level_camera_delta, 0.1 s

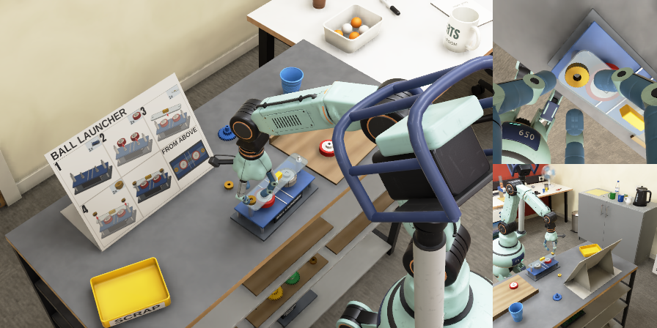R -7 1221 997, 0 100 0, 51 0 86, 40, tips 0 -27 146, 24 14 147, -24 14 146. Base. Camera 1367, -1 75 67, 100 2 0

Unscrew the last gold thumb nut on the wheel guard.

R500500499499501500501t500500500i499499500m500501499 B500500500
